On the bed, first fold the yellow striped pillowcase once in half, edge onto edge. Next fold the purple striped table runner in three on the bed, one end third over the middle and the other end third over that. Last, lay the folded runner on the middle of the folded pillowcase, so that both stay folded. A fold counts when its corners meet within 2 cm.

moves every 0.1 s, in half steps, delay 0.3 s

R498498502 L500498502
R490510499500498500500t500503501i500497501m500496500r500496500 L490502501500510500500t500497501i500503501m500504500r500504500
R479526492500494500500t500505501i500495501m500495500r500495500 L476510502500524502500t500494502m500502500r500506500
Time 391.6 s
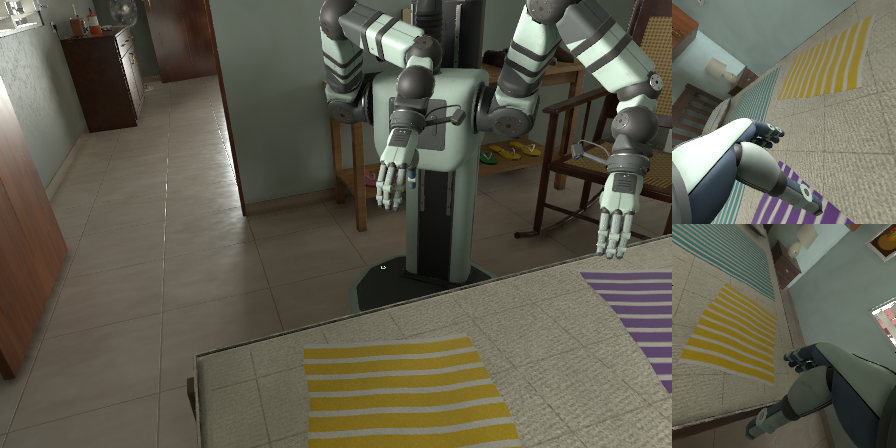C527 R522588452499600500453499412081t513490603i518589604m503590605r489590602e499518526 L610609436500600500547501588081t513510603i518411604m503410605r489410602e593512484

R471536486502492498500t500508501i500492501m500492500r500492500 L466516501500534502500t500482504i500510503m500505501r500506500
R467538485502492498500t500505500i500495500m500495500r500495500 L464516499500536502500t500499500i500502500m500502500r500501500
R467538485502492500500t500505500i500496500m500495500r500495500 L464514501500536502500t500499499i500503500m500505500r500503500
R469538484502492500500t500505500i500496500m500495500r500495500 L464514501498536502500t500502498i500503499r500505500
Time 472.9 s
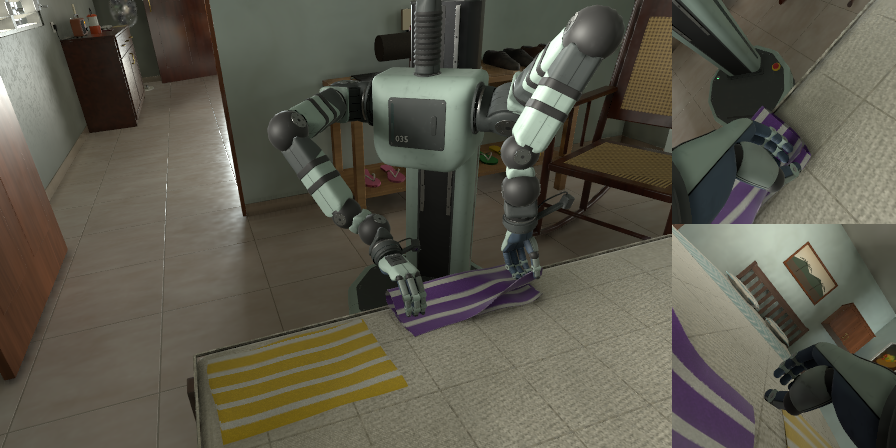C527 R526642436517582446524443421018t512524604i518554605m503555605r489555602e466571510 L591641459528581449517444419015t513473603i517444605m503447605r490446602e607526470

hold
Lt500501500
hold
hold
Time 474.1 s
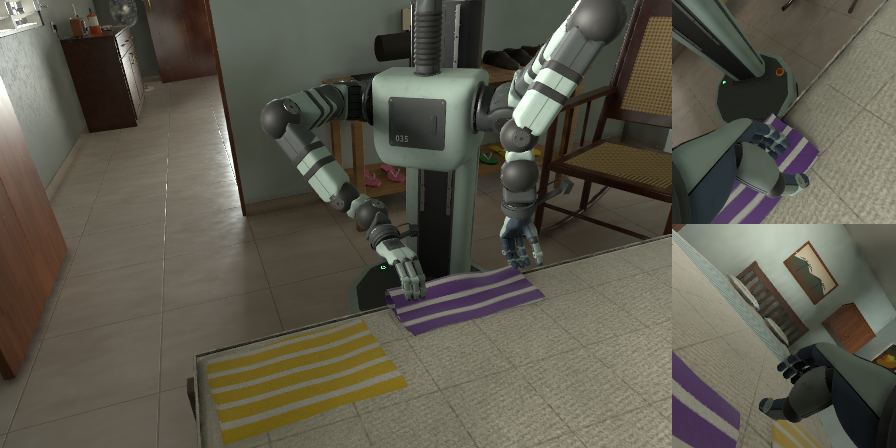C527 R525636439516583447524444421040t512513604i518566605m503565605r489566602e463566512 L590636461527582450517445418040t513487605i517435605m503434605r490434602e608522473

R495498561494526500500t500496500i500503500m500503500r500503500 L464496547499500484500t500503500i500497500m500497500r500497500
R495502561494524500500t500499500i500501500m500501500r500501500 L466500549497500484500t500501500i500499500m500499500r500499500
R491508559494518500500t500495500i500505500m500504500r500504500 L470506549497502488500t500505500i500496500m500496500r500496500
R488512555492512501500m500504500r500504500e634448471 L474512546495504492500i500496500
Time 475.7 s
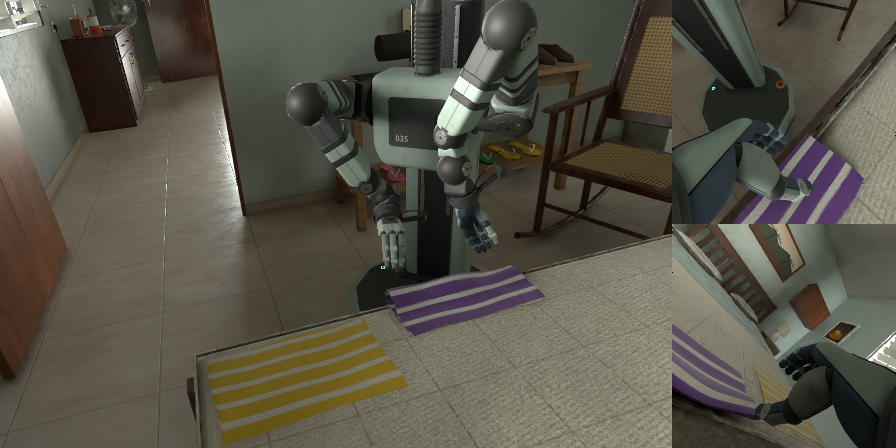C527 R521637464497577437496436423054t512506605i518573605m503573605r489573602e478558507 L575636482544572446502440420054t512494605i518427605m503427605r490427602e573523477

R494514523494500500500t500497500i500503500m500503500r501503500e509522493 L494514521496502498500t500503500i500497500m500497500r500497500
R489530537492502501500e529522486 L489528533492502497500
R489542535490502501500r500501500e541532481 L489540535490502497500i500499500
R492542527492500501500e533540487 L490542527492504499500
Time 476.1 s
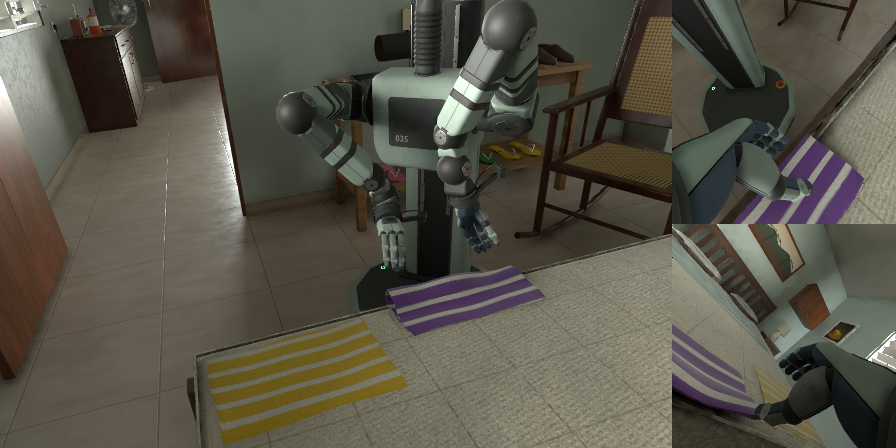C527 R521637465497577436496436423055t512506605i518573605m503573605r489574602e473563508 L575636482544572446502440420055t512494605i518427605m503427605r490427602e572523476

R497526514494500500500 L495528514
R500508506
L500500502
L500498502
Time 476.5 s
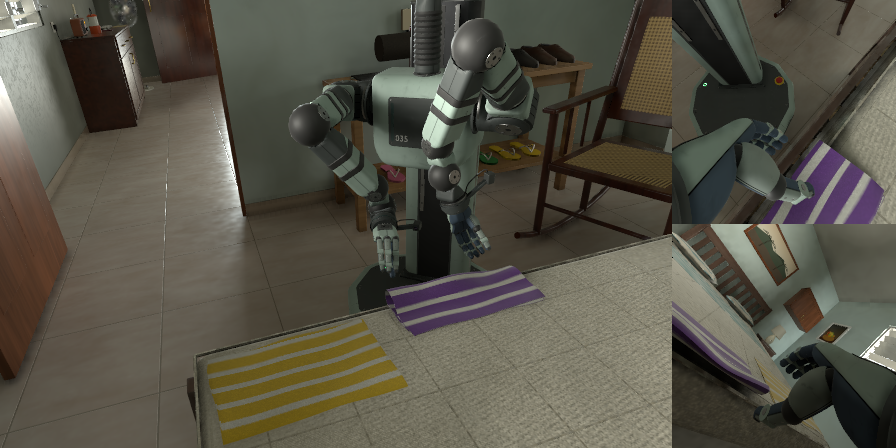C527 R519644471497573431496431427060t512503605i518575605m503576605r490576602e480569505 L573644488544568441499435424060t512497605i518424605m503425605r490424602e558531478

R500500498t500502500i500498500m500498500r500498500 L502500498498500498500t500499500i500502500m500502500r500502500
R505506486494500500500t500504500i500497500m500499500 L505510486494502498500t500498500i500503500m500501500
R512512475488500501500t501512500i500493500m500496500r500496500 L510520475490504497500t501489500i500507500m500503500r500504500
R516516469486500501500t500502500i500497500m500497500r500498500 L514522469488504495500t500498500i500503500m500503500
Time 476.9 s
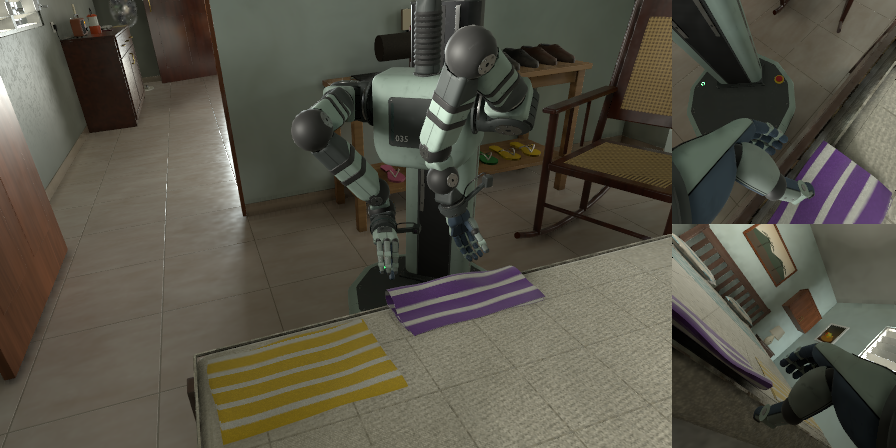C527 R519646472497572430496430428060t512503605i518575605m503576605r490576602e480571504 L573645489544568441498435424060t512497605i518424605m503425605r490424602e557532478

R515516467486500501500t500506500i500496500m500497500r500495500 L511518467488504497500t500497500i500503500m500505500r500504500
R512514469488500501500t501517497i500489499m500493499 L512512469490504497500t500496500i500504500m500503500r500503500
R512508475492500501500t500502500i500496500m500497500r500497500 L510506475492504497500t501485498i500509499m500504499r500505500
R507500483t500499500m500495500r500496500 L507496485t500499500i500503500m500502500r500502500
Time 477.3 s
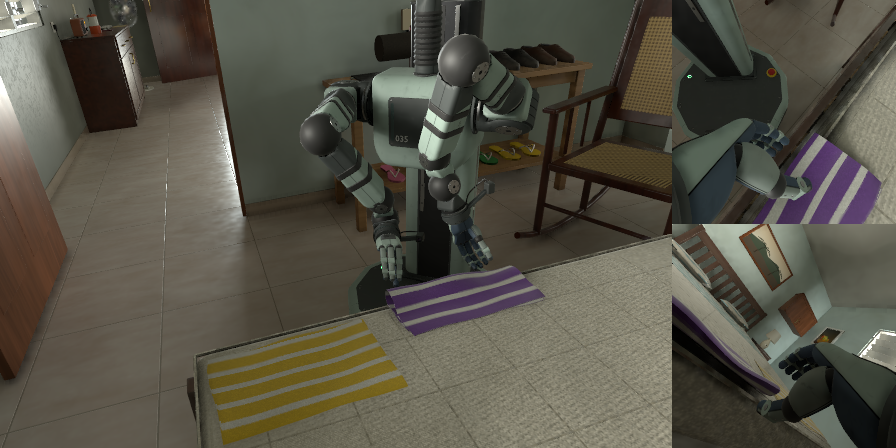C527 R520647468496568427496427432050t513510605i518571605m503573605r490573602e486574503 L574648485544563437496431428051t513492605i518429605m503427605r490427602e553536477

R505496492498500500500t500502500i500497500m500498500r500494500 L504488494t499500500i500503500m500505500r500505500
R506494494t500513498i500492499m500496500r500492500 L504486498t499502501r500504500
R505494492t500502500i500497500m500498500r500498500 L504488498t500496500i500504500m500505500r500505500
R503496490t499498501i500499501m500496501r500498500 L504492496i500504500m500505500r500505500
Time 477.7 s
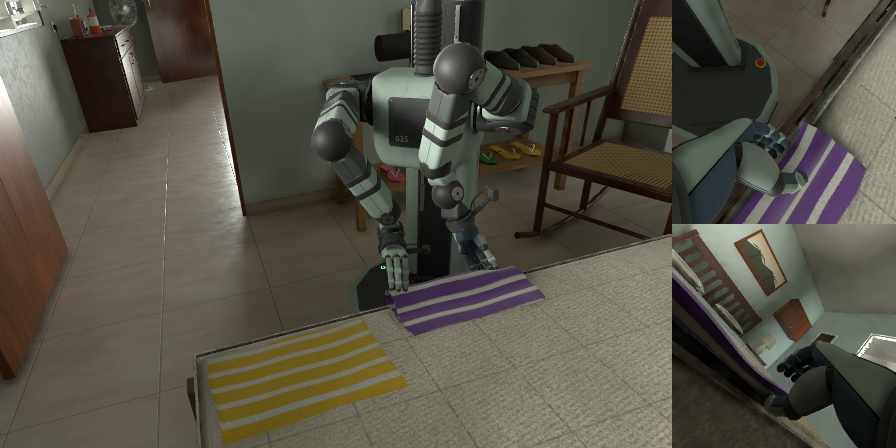C527 R523650461496562422497422438038t513516604i518565605m503568605r490569602e491577502 L577650478544558431492426433037t513483604i518436605m503432605r490432602e552539477

R503500490t499497501i500499501m500496501r500496500 L503498492t500495499i500504500m500505500r500505500
R505502492i500497500m500495500 L505502492t500496500i500504500m500505500r500505500
R506502494t500504500i500495500m500494500r500495500 L506504494t500495499i500502500m500501500r500505500
R502502498t500504500i500496500m500494500r500495500 L502504498t501482495i500509498m500504498r500504500
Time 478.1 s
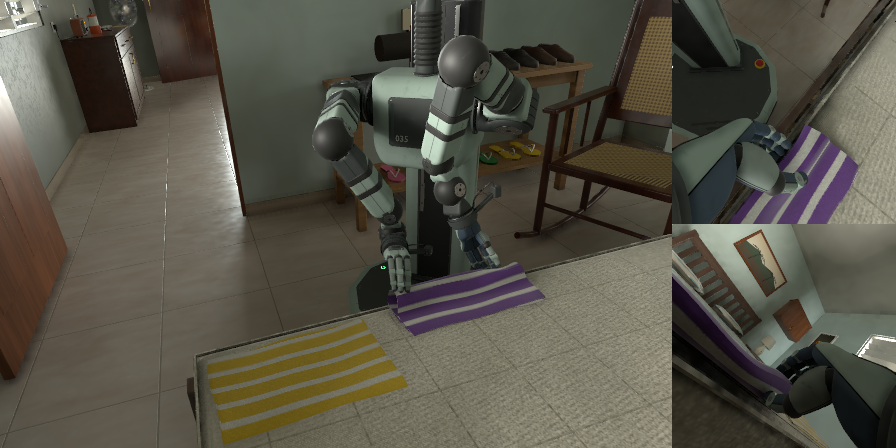C527 R524649459496562421497421438029t513520604i518561605m503564605r490563602e492576502 L577648477544558431492426433033t513484605i518438605m503437605r490437602e554536477

R500502504t500504500i500495500m500495500r500495500 L500504502t500499500i500501500m500503500
R500502506t500504500i500495500m500494500r500495500 L500504506t500500501i500502501m500504501r500504500
R500502506t500504500i500494500m500494500r500495500 L500504506t499503502i500501501m500503501r500505500
R500502506t500505500i500494500m500494500r500495500 L500504506m500504500r500505500
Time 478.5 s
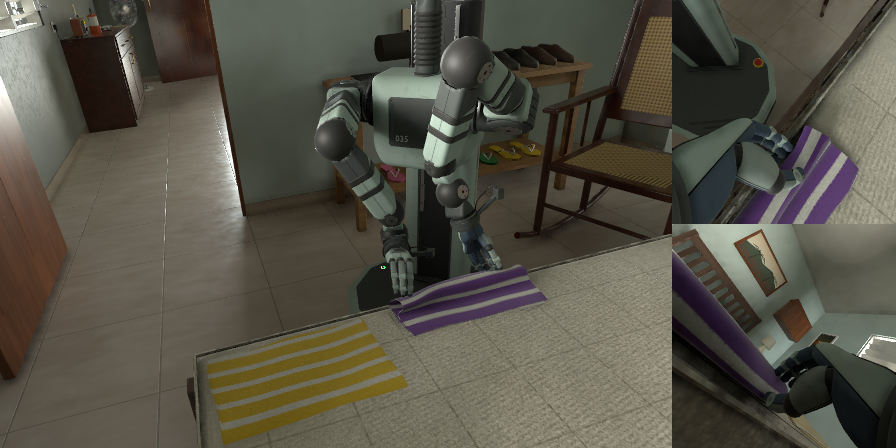C527 R525650457496562421497421438023t512522605i518556606m503557606r490557602e493576502 L578649475544558431492426433021t513476603i518444604m503441605r490443602e555537476

R500502506t500505500i500494500m500494500r500495500 L500502506t500497500i500505500m500505500r500505500
Rt500505500i500493500m500494500r500495500 Lt500496500m500505500r500505500
R500500504t500505500i500493500m500494500r500495500 Li500504500m500505500r500505500
Rt500505500i500492499m500494500r500494500 L500500502t500497500i500505500m500505500r500505500
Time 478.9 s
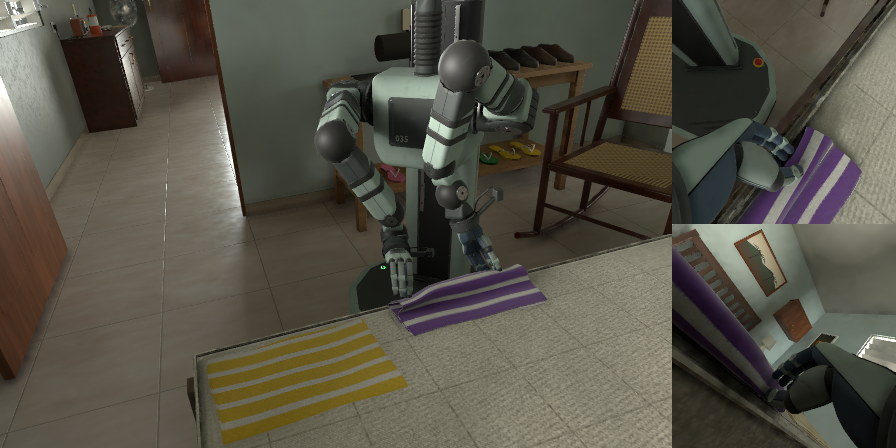C527 R525650458496562421497421438013t512526605i518551606m503551606r490552602e493577502 L578650476544558431492426433017t513475604i518446605m503445605r490447602e554538476

Rt500505500i500493498m500494500r500494500 Lt500496500i500505500m500505500r500505500
R500498500t500505500m500494500r500494500 Li500505500m500505500r500505500
R500494500502500500500t500506499m500496499r500495499 L500496500t500496500i500505500m500505500r500506500
R502482496508500499500t500508499 L504482496506498504500t500495500i500506500m500506500
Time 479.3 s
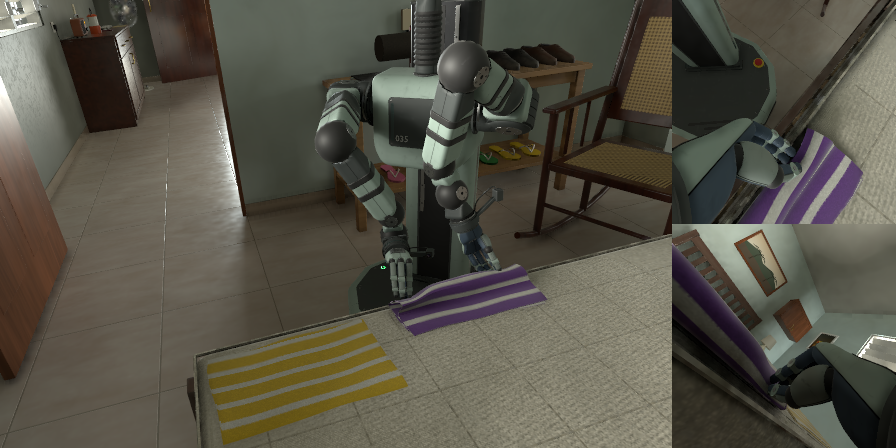C527 R525651459496562422497421438000t513531605i518544606m503544606r490546603e493578502 L578650477544558431492426433008t513471604i518450605m503451605r490453602e553538476

R504470494514500499500t501513495i498492496m500496497 L505470490514494505500t500494500i500506499m500506500
R504464494518500499500t504528486i497484492m501491495 L505466488516492505500t500493500i500506498m500506499r500502499e575458482
R504466494518500499500t507539474i496476486m502487492 L503468490514494505500t500492499
R502478496t508539473i496475485m502487492 L502480496508498503500t500489498
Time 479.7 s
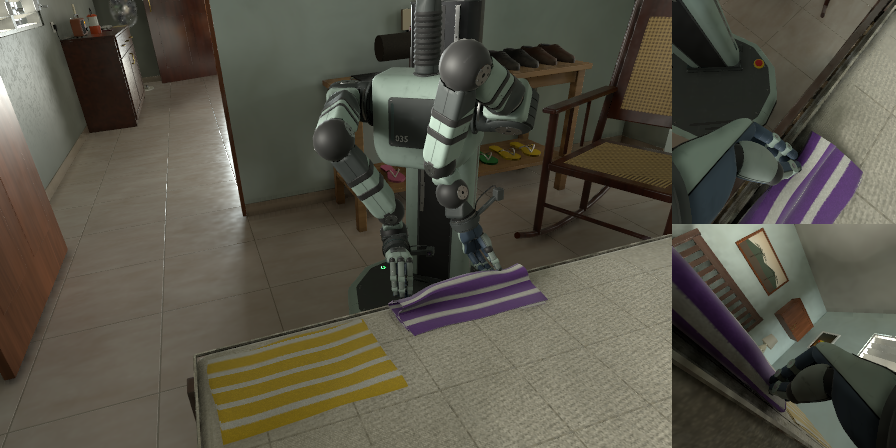C527 R525649458496564423497423436000t512534606i519541605m503539606r490539602e491576502 L578649476544559432493427432001t513469605i518456606m503457606r489460603e556536475

Rt507535475 Lt502477490i498511495m501509495
Ri496478486 Lt505464479i497519490m502514492
Rt501496502i500505502m500503500r500504500 L500500500t506456472i495524486m503516490
Rt500495501i501505502 Lt507465476i494520487
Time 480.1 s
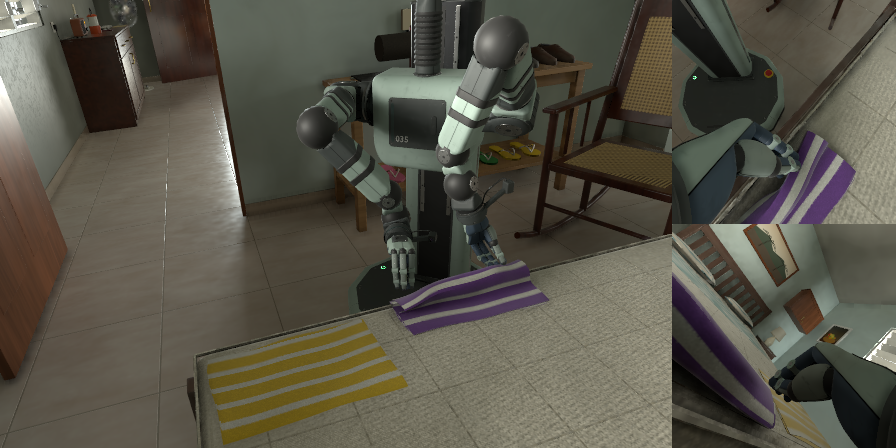C527 R525643457496572431496431428000t511541603i518538604m503539606r490538602e483569504 L579643474544567440498434425000t513467606i518459605m503458607r490462602e569529473

Lt507473482i496520487m501507495
hold
Rt500499500
Rt500501500i500499500
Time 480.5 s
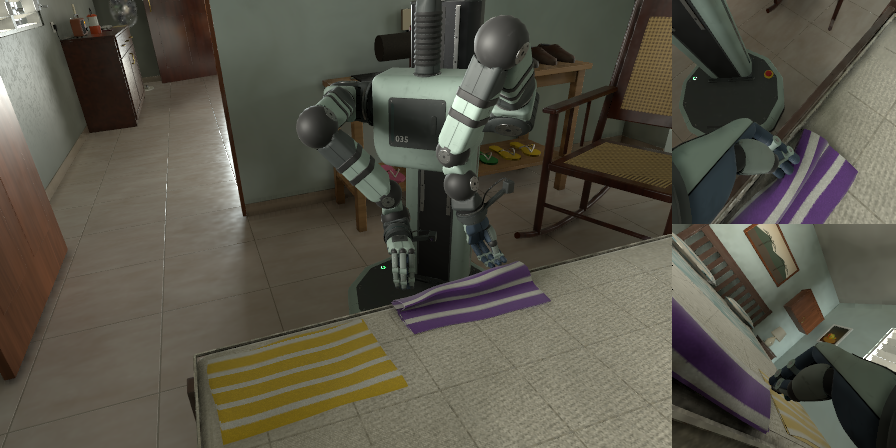C527 R525643457497572431496431428000t511539604i518542605m503541606r490541602e483569504 L579643474544567441498435424000t511448599i518463604m504467602r490462602e569529473

hold
hold
Rt500499500
Rm499500500
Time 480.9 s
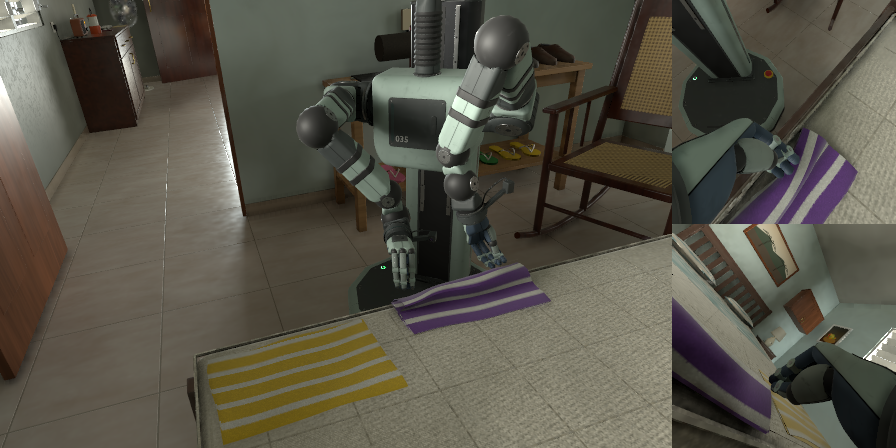C527 R525643457497572431496431428000t511538603i519542606m503542606r490542602e484569504 L579643474544567440498434424000t511448599i518464603m504467602r490462602e569529473

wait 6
Rm501500500
hold
hold
Rt500500499
hold
Rt500501500
Rt501502499i500498499m500499499
hold
hold
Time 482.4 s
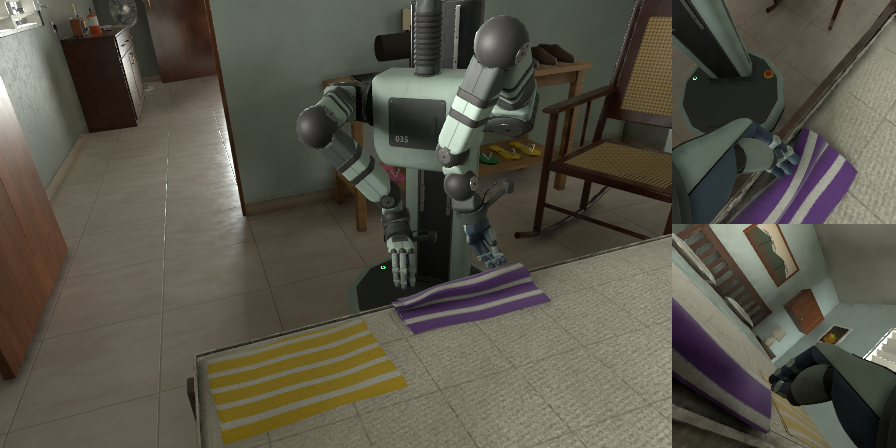C527 R525643457497572431496431428000t511538603i519542606m503542606r490542602e484569504 L579643474544567440498434424000t511448599i518464603m504467602r490462602e569529473

Ri500499500
Rt500502500
hold
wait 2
Rt500500499
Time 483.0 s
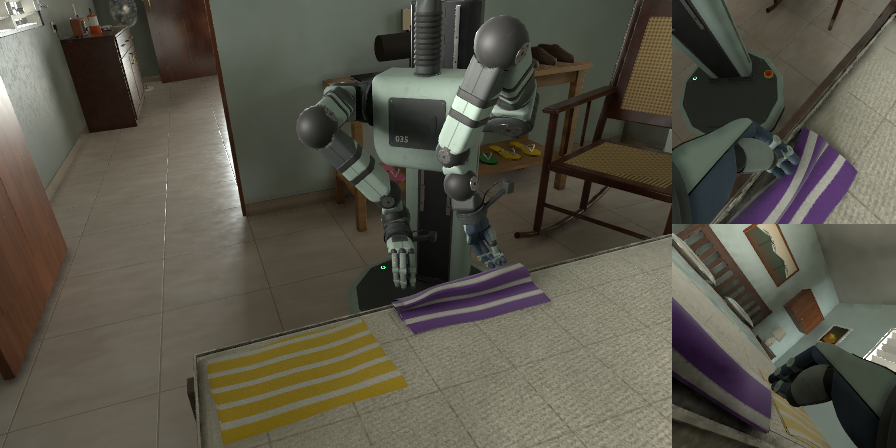C527 R525643457497572431496431428000t511538602i520542606m503542605r490542602e484569504 L579643474544567440498434424000t511448599i518464603m504467602r490462602e569529473

hold
Rt500501499
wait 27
Rt501502500
hold
hold
hold
hold
hold
hold
hold
hold
hold
hold
Rt500501500
hold
Rt500501499
Rt500500499
hold
Rt500502500m500499500
Rt500502500
hold
Rt500501500
Ri499500500e498508500
Rt500500499e496516500
R500498502e496522500
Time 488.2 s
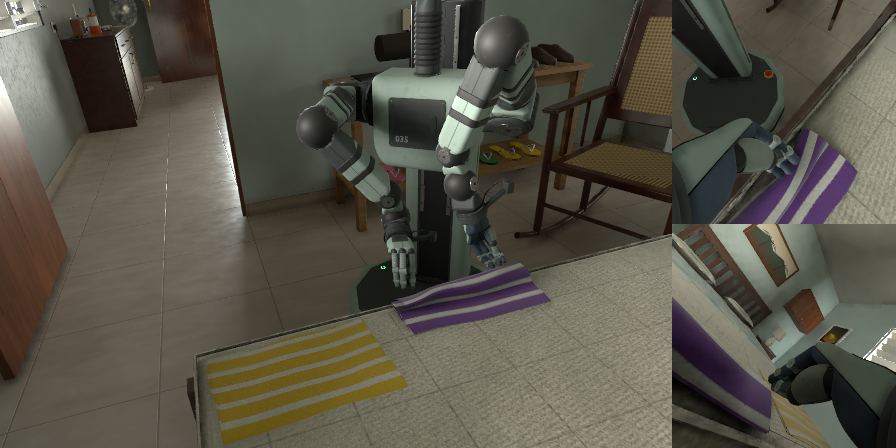C527 R525643457497572431496431428000t511538603i520542605m503542606r490542602e484569504 L579643474544567440498434424000t511448599i518464603m504467602r490462602e569529473

Re498522500
Rt500502499i500498499e500522500
Rm500499499e500522500
R500492500504500502500t500497501i501503501m500504501r499505502 L502492502502498502500t506483488i498513492m500500499r499495502
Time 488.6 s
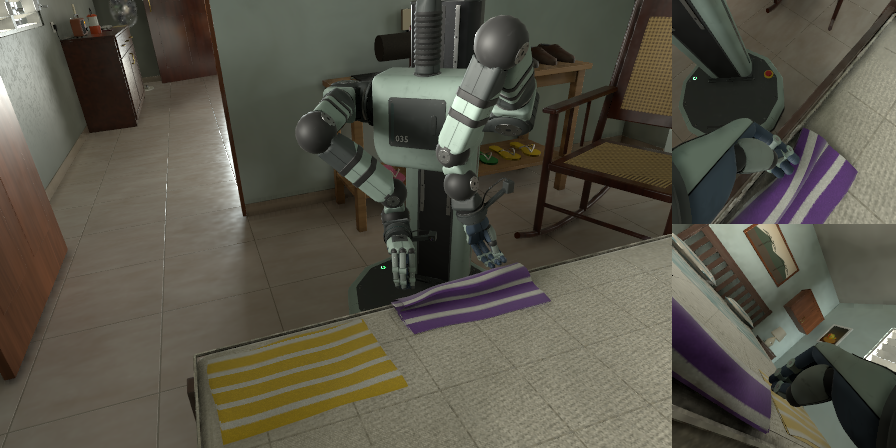C527 R525643457497572431496431428000t511538603i519542606m503542606r490542602e483572504 L579643474544567441498434424000t511448599i518464603m504467602r490462602e569529473

R500482500510500501500t500479504i501519504m499519503r499517504 L502482502507498508500t502510503i501491502m499479505r498481504
R500476500514500499500t500461503i501536502m499535502r499534502 L502476500509498509500t501544507i501465504m497458505r499462501
R502476502514500499500t500460500i500533500m501533499r500535499 L500478500511498511500t500551507i501458503m499454504r500463498
R502480500514500499500t501473498r501524497 L500480502511498511500t499550507i500461502m498459505r501475497
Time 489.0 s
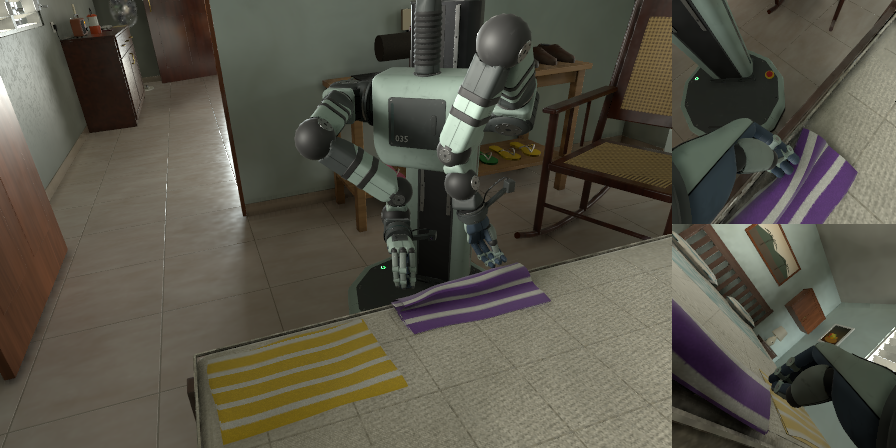C527 R525642457496574433497432426000t511537603i520544606m503544606r489545603e482576504 L579642474544569442500436423000t511448599i518463603m504466602r489459603e570528473

R502484500514500499500i498513497m502513497r501513497e494484502 L502484500511498511500t501531499i498479498m502482499r502488498
R506488500516498499500t501496499i498508498e504474500 L504490500511498511500m501493499r501495499
R508494499516498501500e512468495 L504496500509496511500
R508498497516500501500t501500500i499504498m500501500e514470497 L504498500509496511500
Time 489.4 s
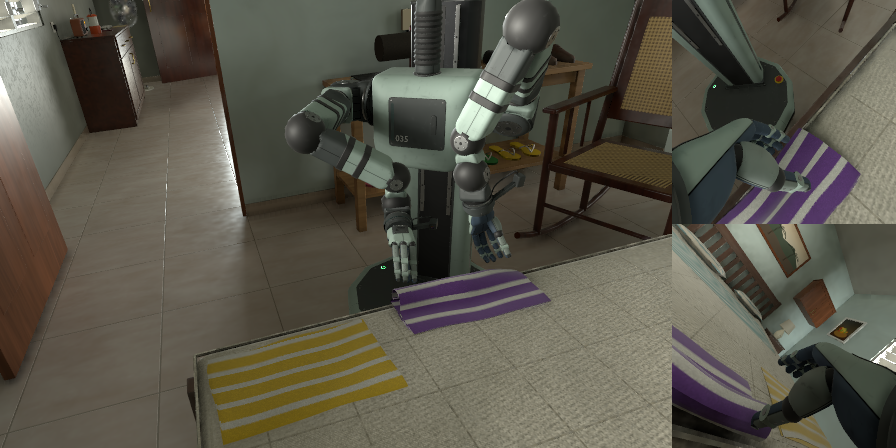C527 R526638457497581441496441419069t511496605i520577608m503579606r489581603e477573506 L579638474538576448506442419059t511494606i519422607m502422606r488420603e581523473

R510500497516500499500i499502499 L504500498511498513500
R510500497516500499500 L504502500511498513500
R508500497518500499500 L504500500511498511500
R508500499518500499500 L504500500511498511500
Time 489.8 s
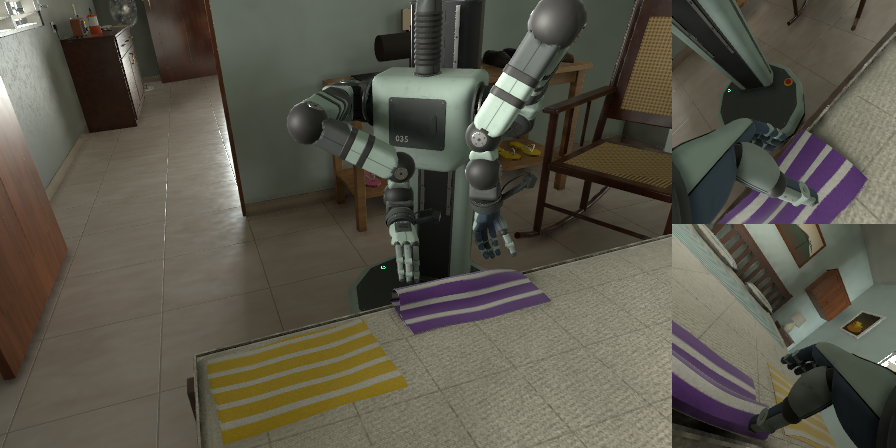C527 R527638456497587451496451413076t512494604i518582606m504584605r489584602e478567505 L580637474532583455513449415073t512503605i517418606m503417606r489417602e591522473

R508500497516500499500 L504502500511498513500
R510500497516500501500 L504502500511496513500
R510500497516500501500 L504500500511496511500
R508500497516500499500 L504500500511498511500
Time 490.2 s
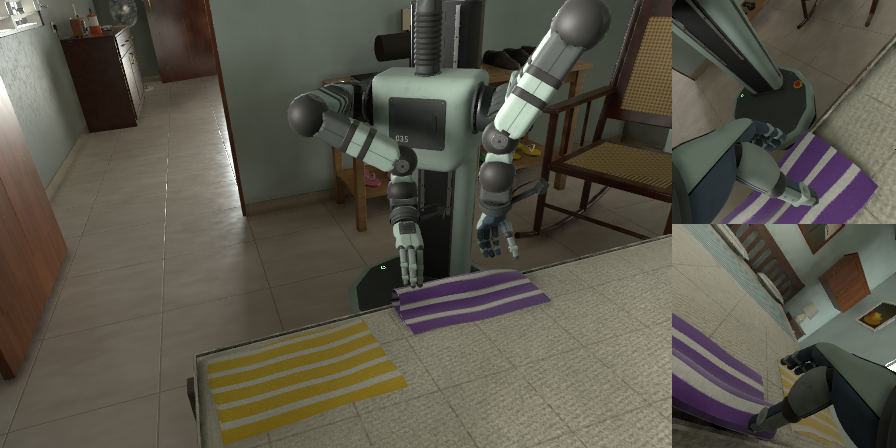C527 R529638456498593463496463407075t513494604i517580607m504584605r489584602e479563505 L581638473524590463518458411074t512504605i517418606m503417606r489417602e601523471

R508500497516500499500 L504502500511498511500
R508502495516500499500 L504502498511498511500
R508502495516500499500 L504500498511498511500
R508500497518500499500 L504500500511496513500
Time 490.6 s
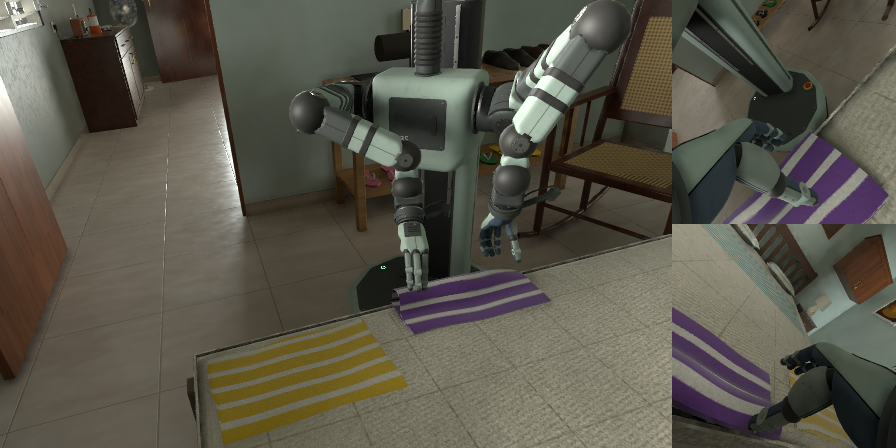C527 R531639455499597475495475403075t513494604i517580607m504584605r489584602e480562505 L582639473517594471524468408074t512504605i517418606m503417606r489417602e609525471

R508500497518500499500 L504502500511496513500
R506504498512500499500 L504506500507498509500
R502512500 L502512500
R500518502 L500518502
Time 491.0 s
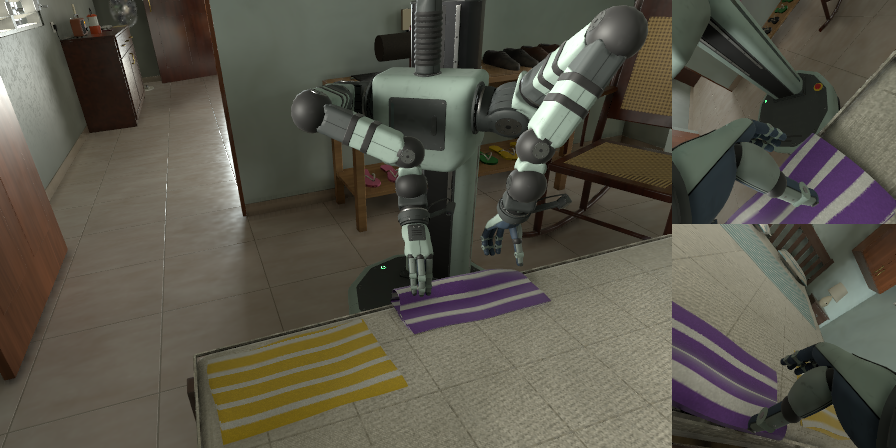C527 R533640454499599486495486401075t513494604i517580607m504584605r489584602e481561505 L582639473509597479527477407074t512504605i517418606m503417606r489417602e617528471

R500520502 L498520502
R500522502 L500522502
R498524502 L500522502
R500524502 L500522502
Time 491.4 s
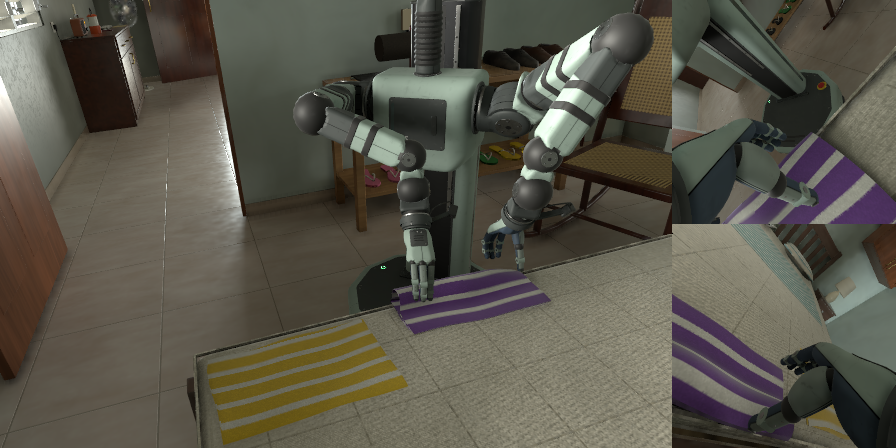C527 R533642454499600491495491401075t513494604i517580607m504584605r489584602e482562505 L583642473505598482529481406074t512504605i517418606m503417606r489417602e619531469

R500524502 L500524502
R498516502t500501500 L498518502
R498508502
hold
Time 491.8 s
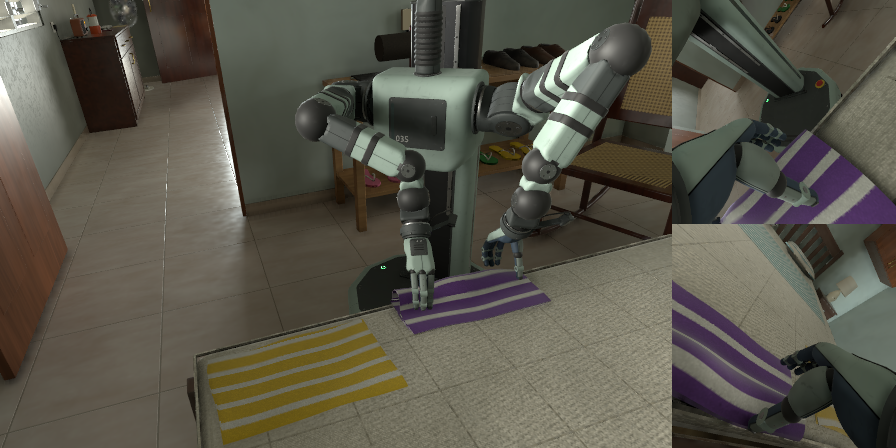C527 R534648454499600491495491401076t513493604i517580607m504584605r489584602e483565504 L583648472505598482529481406074t512504605i517418606m503417606r489417602e617534466

Rt500502501
hold
hold
hold
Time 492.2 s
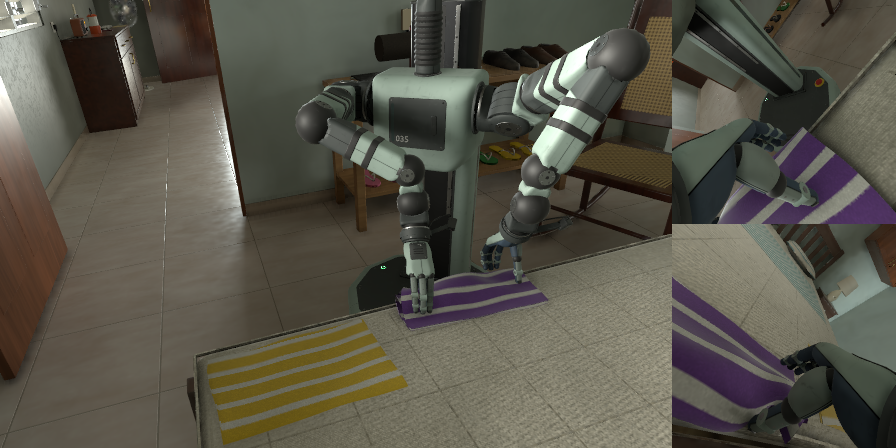C527 R533650454500600491495491401075t513494604i517580607m504584605r489584602e483567504 L582649473505598482529481406074t512504605i517418606m503417606r489417602e616536465

hold
hold
R497484508496500500500i500504499e490498503 L500472502494500496500t500499500i500502500m500502500r500502500e509482515
R491472515492498501500t500503501i500505499m500499500r500497500 L500448500488500495500t500494501i500503501m500501500r500504500e512460531
R488468521488496499500t500515502i500498500m500495500r500496500 L503446488484500495500t500500499i500500499m500500499r500501500
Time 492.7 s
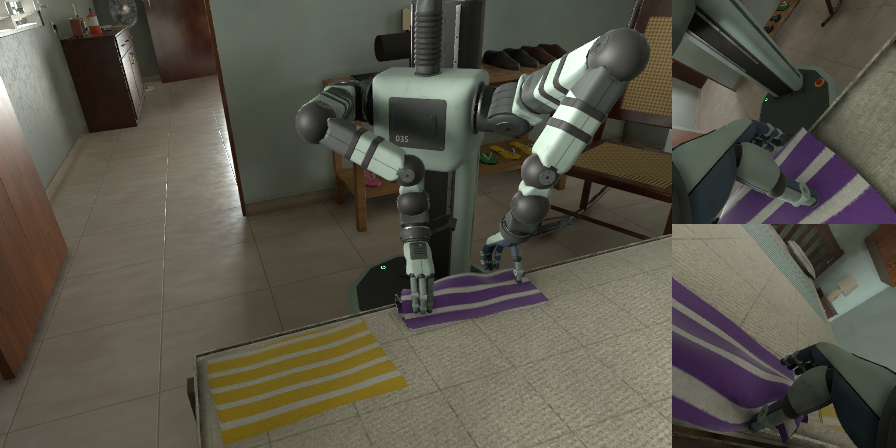C527 R533650454499600491495491401074t513495605i517580607m504584605r489584602e483567504 L583649473505598482529481406074t512504605i517418606m503417606r489417602e616536465

R484472523486494499500t500501499i500502499m500497500r500497500 L510460469481500493500t500498499i500502499m500503499r500503500
R482476524484494501500t500499499i500499499 L514474449479500494500t500499499m500504499r500504500
R480480524482494501500t500496499i500501500m500499500r500498500 L517482438479500494500t500496500i500504500m500505500
R480486524482494499500t500514501i500491501m500493500 L521492434481500493500t500490501i500506501
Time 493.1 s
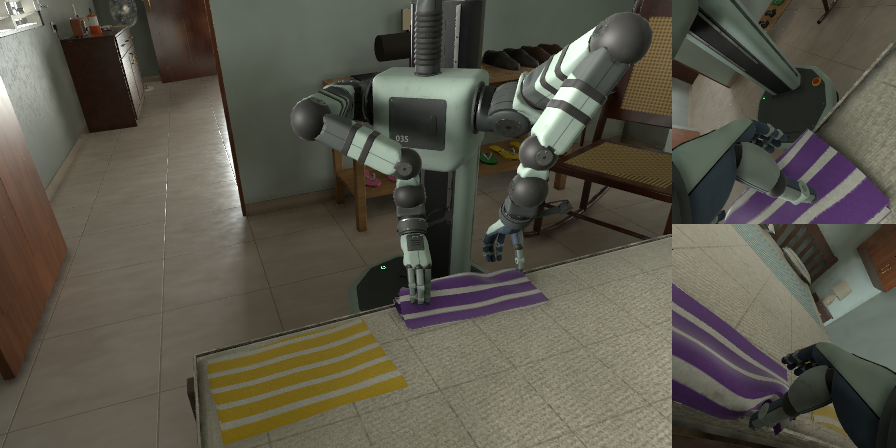C527 R532645456500599486496486401071t513499606i517583606m504582605r489582602e480565505 L583641471508596474529473408069t512500605i517420606m503418606r489420602e618529470

R480492526480494500500t500500499i500499500m500497500r500497500 L521500432481500493500t501481500i500511501m500505500
R480496526478496500500t500499499i500499499 L521512434483500493500t500498500i500501500m500501500
R480498528478496498500t500496499i500501499m499500500r500497500 L519522440484500495500t500505499
R482500527478496498500m500499500 L516534449486500497500
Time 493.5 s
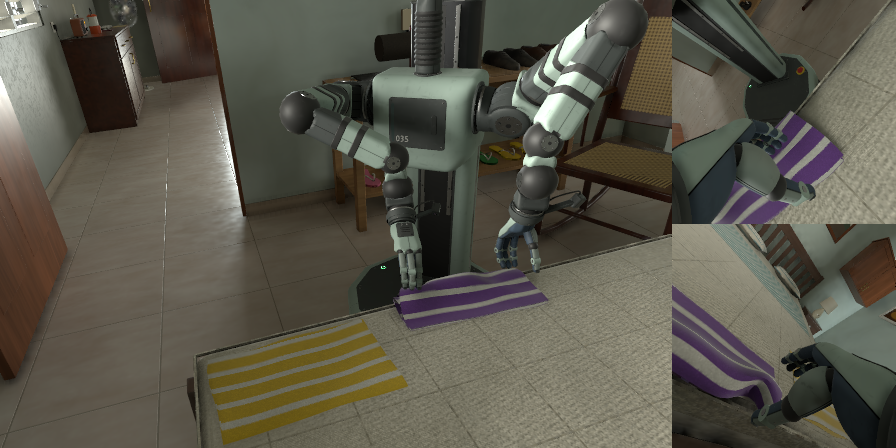C527 R528641461500596473501473404065t513502606i517580606m504579605r490580602e474562508 L587637458512591461527459413061t512497605i517424605m503423605r489423602e617525473

R484502527476498500500t500501500i500497500m500499500 L513542461490500497500
R486508525476500500500t500507500m500498500 L508540479494500498500
R488510521478500500500t500499500i500501500m500499500 L502532498t500501500
R489512519478500498500t500499500i500501500 L497518512
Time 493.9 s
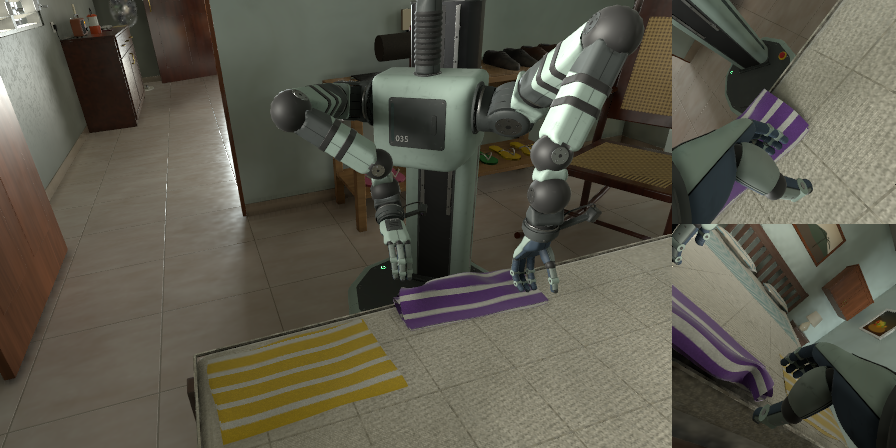C527 R524641466502591458504458409062t512502605i517578606m503576605r490577602e470560510 L591642444515585450525448418057t513495604i517425605m503424605r489424602e614529469

R493516519476500498500i500499500 L494504521e502504498
R495518518476500498500 L490498527e502502500
R497518516478500500500 L490498529e498500500
R499510512486500499500 L490498529e496498500
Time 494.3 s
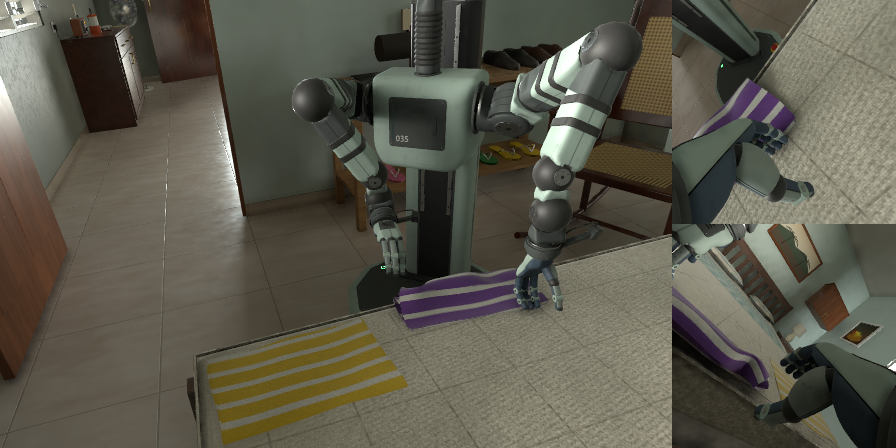C527 R521643469503582443504443418060t512504605i517578606m503575605r490576602e484556505 L592649442516584448525446420060t512497604i517425605m503424605r489424602e612534465

L492498527e496498500
L495498518e498498500
L498496506e498500500
L500490498e502494504
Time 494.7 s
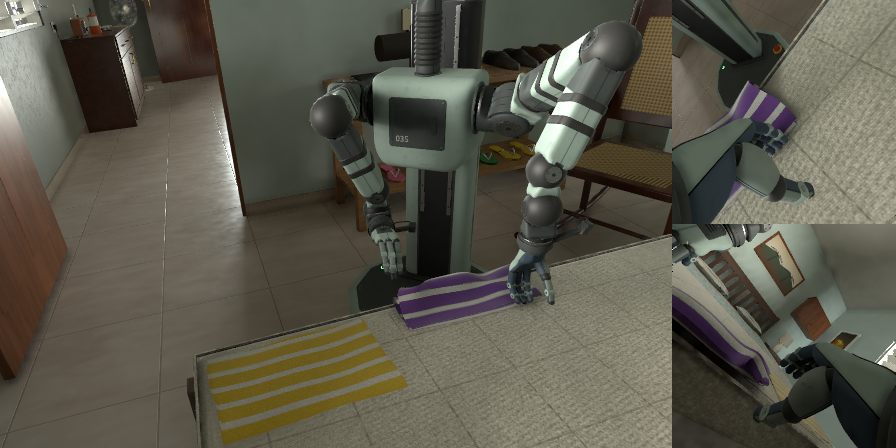C527 R520646472504572431504431428060t512503605i517576606m503575605r490576602e491564502 L590649447516584448525446420059t512497604i517425605m503425605r489424602e613533466

L502480494e505490508
L500464498498500498500e507478517
L496452506496500496500
L484456531497502488500
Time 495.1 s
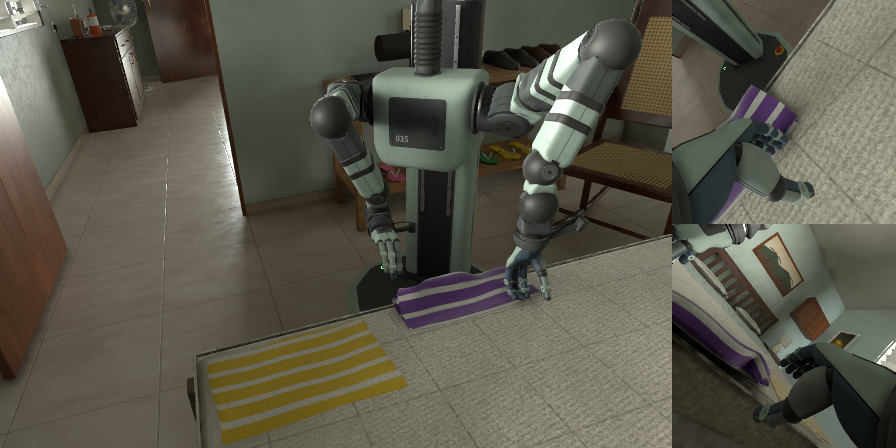C527 R520646472504572431504431428060t512503605i517576606m503575605r490576602e491564502 L590648449516584448525446420060t512497604i517425605m503424605r489424602e613532466

L474466554498502480500
L469474565498500476500
L469480569498500476500
L469486569498502478500
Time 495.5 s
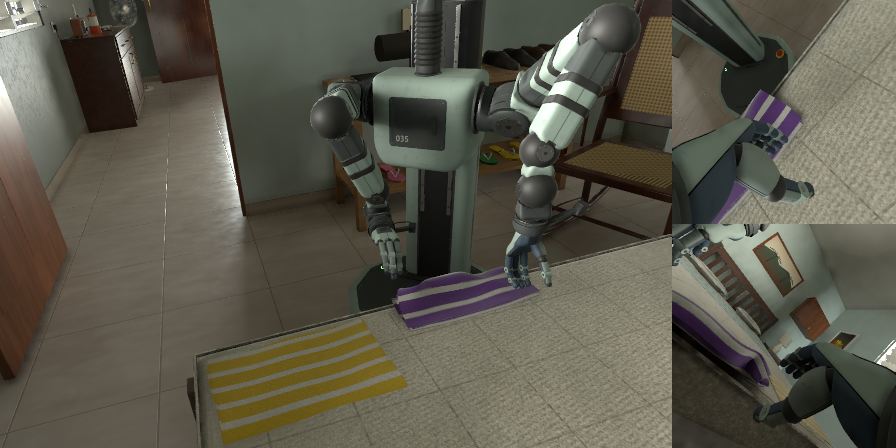C527 R520646472504572431504431428060t512503605i517576606m503575605r490576602e491564502 L589640451519582447523444421060t512497604i517425605m503424605r489424602e611526471

L469492569498502480500
L471500570499500482500
L471508568499500482500
L473518564497502484500e416530501
